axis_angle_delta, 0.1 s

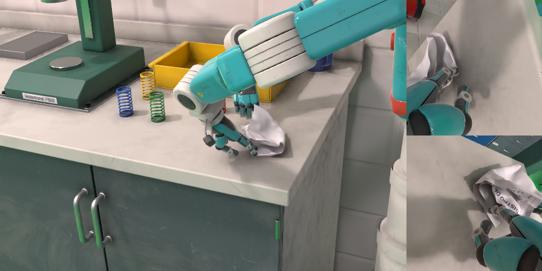R 350 -24 857, 10 -16 -98, -52 83 -19, 0, tips 21 55 58, 17 92 67, 3 27 42, -7 24 39, -14 25 36. L 349 143 856, 35 -4 -94, 67 71 22, 34, tips 21 -55 59, 20 -95 63, 3 -104 65, -6 -25 39, -14 -25 36. Camera 6 912 1324, 39 -80 -45, -91 -42 -4

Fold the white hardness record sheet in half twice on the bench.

right position: 0.1 -0.1 -0.9; thumb: 0.0 0.0 -0.1; index: 0.1 0.1 0.0; middle: 0.0 0.0 0.0; ring: 0.1 0.0 0.1; little: 0.1 -0.1 0.0
left position: 0.0 0.1 -0.3; rotation: 0.69 -0.68 -0.27 1.5; gripper: 1.9; thumb: 0.0 0.0 0.0; index: 0.8 0.7 0.7; middle: -0.1 0.3 0.3; ring: 0.0 0.0 0.0; little: 0.0 0.0 0.0
